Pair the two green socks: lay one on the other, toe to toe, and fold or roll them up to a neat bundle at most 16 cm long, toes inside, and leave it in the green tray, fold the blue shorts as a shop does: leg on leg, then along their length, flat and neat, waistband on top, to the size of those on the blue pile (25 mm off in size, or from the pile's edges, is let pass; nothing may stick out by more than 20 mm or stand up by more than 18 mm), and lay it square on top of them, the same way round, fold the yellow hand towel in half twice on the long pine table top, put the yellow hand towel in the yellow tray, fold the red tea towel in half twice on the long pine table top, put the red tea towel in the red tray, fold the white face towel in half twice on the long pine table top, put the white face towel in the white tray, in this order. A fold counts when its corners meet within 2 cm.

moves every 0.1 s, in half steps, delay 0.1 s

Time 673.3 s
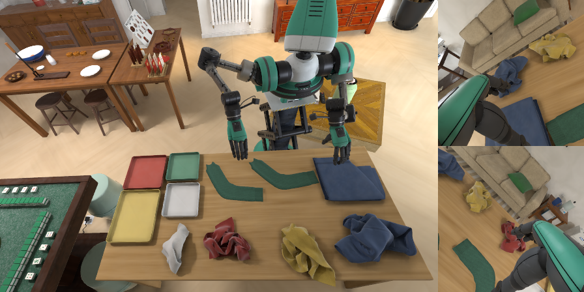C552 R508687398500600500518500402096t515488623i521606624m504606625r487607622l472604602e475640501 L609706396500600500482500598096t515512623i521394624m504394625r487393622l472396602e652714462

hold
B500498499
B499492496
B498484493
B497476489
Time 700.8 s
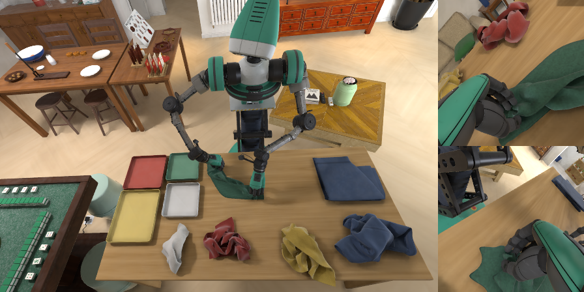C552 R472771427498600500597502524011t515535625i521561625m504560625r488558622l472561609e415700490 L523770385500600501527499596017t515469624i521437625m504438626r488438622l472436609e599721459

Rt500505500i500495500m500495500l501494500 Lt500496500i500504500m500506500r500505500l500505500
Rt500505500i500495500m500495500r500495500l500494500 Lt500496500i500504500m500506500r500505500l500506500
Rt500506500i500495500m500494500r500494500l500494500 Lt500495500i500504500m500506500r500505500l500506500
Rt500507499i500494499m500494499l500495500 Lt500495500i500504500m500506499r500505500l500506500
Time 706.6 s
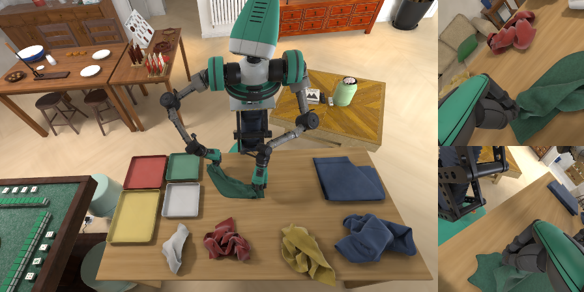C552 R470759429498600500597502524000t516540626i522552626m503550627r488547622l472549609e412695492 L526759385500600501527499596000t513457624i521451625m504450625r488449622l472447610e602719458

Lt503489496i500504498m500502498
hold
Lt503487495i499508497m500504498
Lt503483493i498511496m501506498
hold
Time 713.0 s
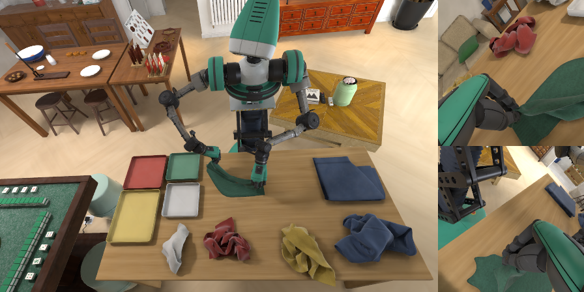C552 R470754429498600500597502524000t516540626i522552626m503550627r488547622l472549609e411693493 L525754386500600501527499596000t514462625i520447626m504447626r487453622l473451609e602717456

R496452501 L507452497
R494446500 L507446497
R491448499 L505448496
R490452497 L502452493
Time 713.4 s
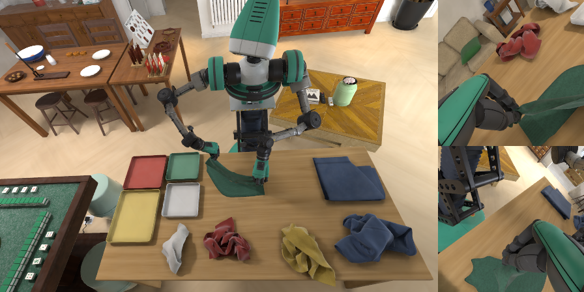C552 R469743429498600499597502524000t516540626i522552626m503550627r488547622l472549609e410689494 L526743386500600501527499596000t514462625i520447626m504447626r487453622l473451609e603715455

R488460496 L501458491
R486464492 L500464487
R484466485 L493466481
R481468477 L486468475
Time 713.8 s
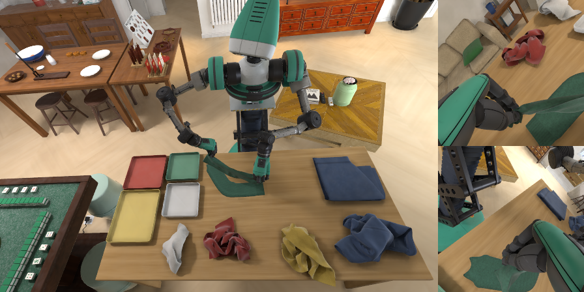C552 R466735428498600499597502524000t516540626i522552626m503550627r488547622l472549609e409687494 L526735384500600501527499596000t514462625i520447626m504447626r487453622l473451609e602712452

R477472466 L482472468
R473476461 L478474463
R470478454 L471476457
R468480450 L468480454
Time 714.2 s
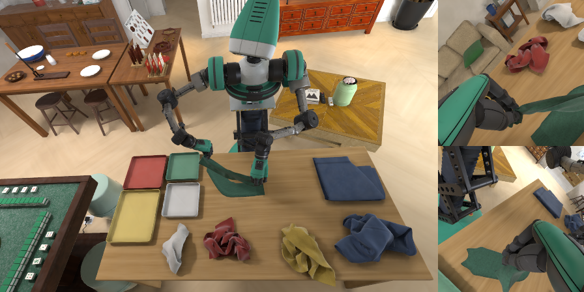C552 R461729421499600500597501524000t516540626i522552626m503550627r488547622l472549609e411688490 L522729377500600502527498596000t515462625i520447626m504447626r487453622l473451609e596707448

R472486453 L469486456
R476490460 L473490463
R485494471 L481492473
R489496483 L490494485
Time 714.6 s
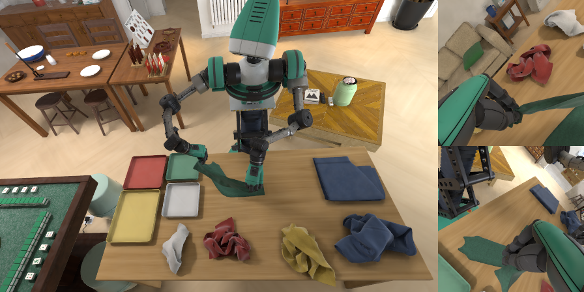C552 R455726411499600500597501524000t516540626i522552626m503550627r488547622l472549609e414690482 L515726368500600502528498596000t515462625i520447626m504447626r487453622l473451609e586700444

L495498493
hold
hold
hold
hold
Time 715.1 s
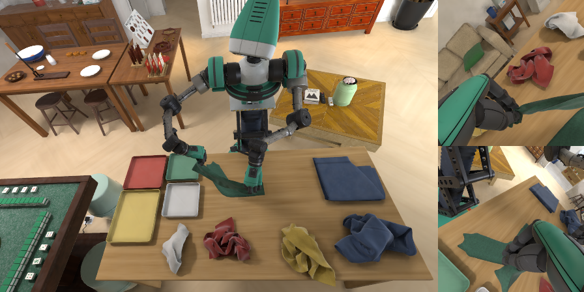C552 R454726410498600500597502524000t516540626i522552626m503550627r488547622l472549609e416691480 L514726366500600501527499596000t515462625i520447626m504447626r487453622l473451609e584699443

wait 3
R500500500
R500502496 L499500498
R500504489 L500504496
R499510481e509500484 L501510491
R498516473e513502478 L500516487
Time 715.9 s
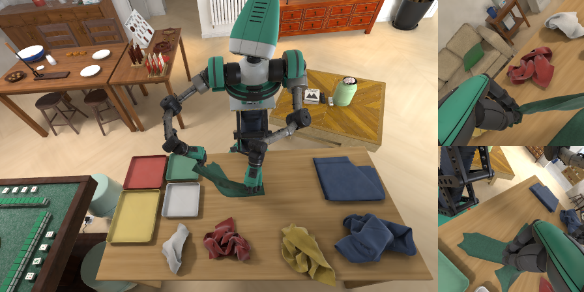C552 R454727409498600500597502524000t516540626i522552626m503550627r488547622l472549609e416691479 L514726366500600501528499596000t515462625i520447626m504447626r487453622l473451609e583699443

R497522469 L500522487
R500526470 L500528489
R500530478 L500532494
R500532489 L499532498
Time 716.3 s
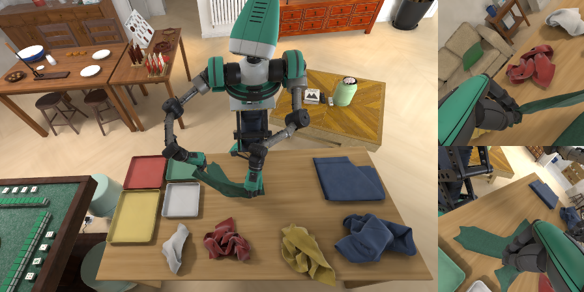C552 R454731403499600500597501524000t516540626i522552626m503550627r488547622l472549609e420692474 L514731363500600501527499596000t515462625i520447626m504447626r487453622l473451609e582699444

R502536499 L503536503e506510504
R505540507 L505540507e510514505
R508538510 L508538510
R509534514 L510534515
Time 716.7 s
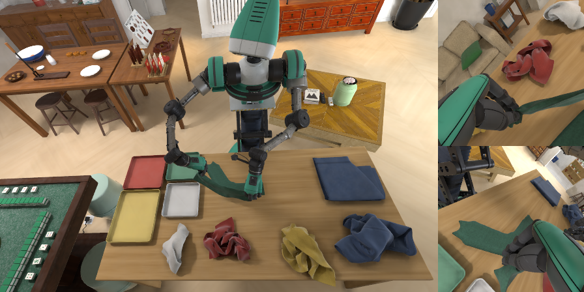C552 R454739402498600500597502524000t516540626i522552626m503550627r488547622l472549609e421695473 L515739364500600501528499596000t515462625i520447626m504447626r487453622l473451609e583702445

R511530517 L513530519
R513530523 L515528522
R517528528 L516528526
R519526529 L518526530
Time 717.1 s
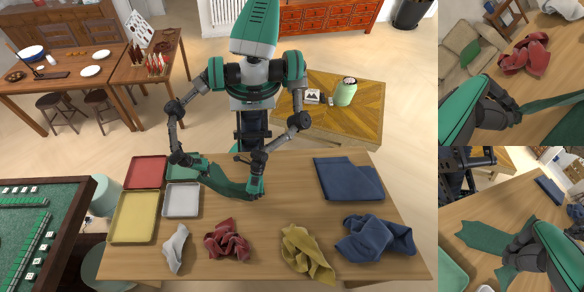C552 R456746405498600500597502524000t516540626i522552626m503550627r488547622l472549609e420697477 L517746367500600501527499596000t515462625i520447626m504447626r487453622l473451609e587707447

R520526531 L520526531
R521526533 L520526531
R518524532 L518526532
R518524532 L518526532
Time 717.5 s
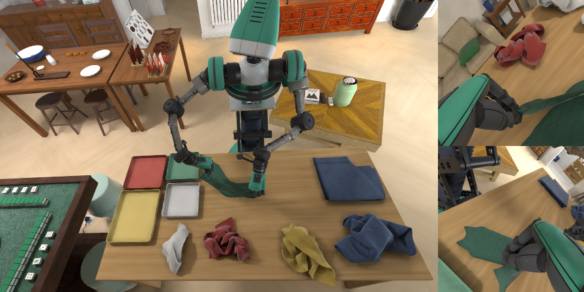C552 R461752412498600500597502524000t516540626i522552626m503550627r488547622l472549609e417698482 L521752373500600501527499596000t515462625i520447626m504447626r487453622l473451609e594712451

R518526530 L519526529
R517528528 L517526528
R519526527 L517526528
R517526528 L519526527
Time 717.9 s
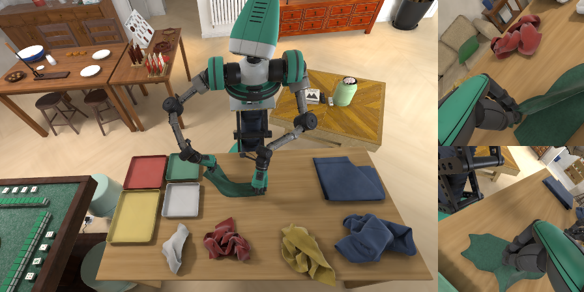C552 R464758418498600500597502524000t516540626i522552626m503550627r488547622l472549609e416699486 L525757380500600501527499596000t515462625i520447626m504447626r487453622l473451609e599717455

R517526528 L518526525502500499500
R519526527 L518526525
R519524527e493496511 L517526528e525508516
R514524527 L516526526
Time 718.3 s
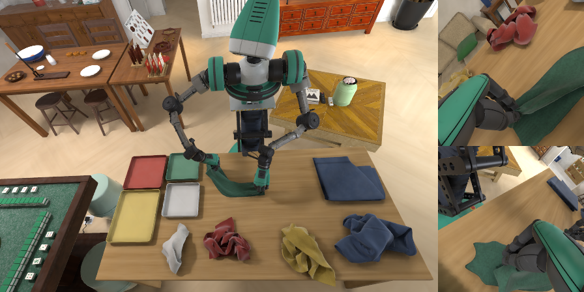C552 R468763424498600500597502524000t516540626i522552626m503550627r488547622l472549609e415700489 L529763385500600502527498596000t515462625i520447626m504447626r487453622l473451609e604720459

R513520523 L515522522
R512518521 L513518519
R510512515 L509512514
R505508509 L505508509
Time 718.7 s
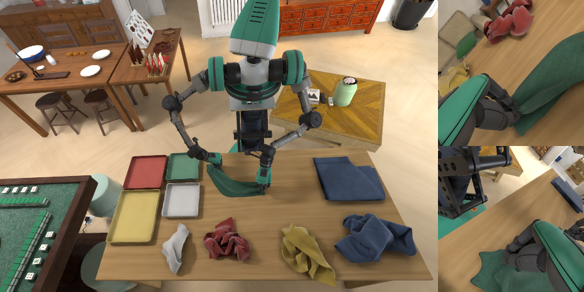C552 R471768429498600500597502524000t516540626i522552626m503550627r488547622l472549609e414699491 L532768390500600502527498596000t515462625i520447626m504447626r487453622l473451609e609722463

hold
hold
hold
hold
R499500503
